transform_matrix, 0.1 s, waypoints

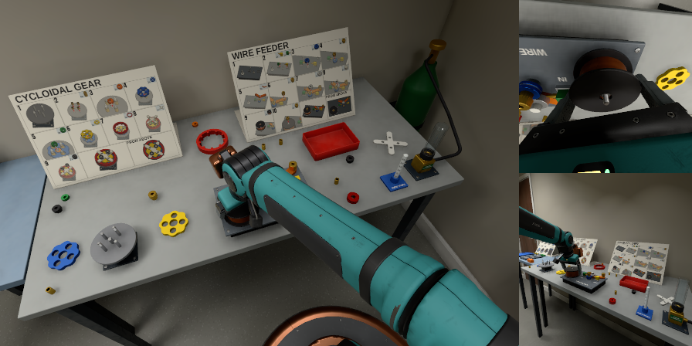R 475 180 73, 32 14 -94, -37 93 1, 99. Camera 16 186 734, 64 -10 -76, -22 -97 -6
matrix: -0.873 -0.370 0.318 0.475 -0.344 0.929 0.135 0.180 -0.346 0.009 -0.938 0.073; gripper: 0.099

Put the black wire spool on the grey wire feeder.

matrix: -0.870 -0.378 0.317 0.475 -0.355 0.926 0.130 0.180 -0.343 0.001 -0.939 0.070; gripper: 0.109
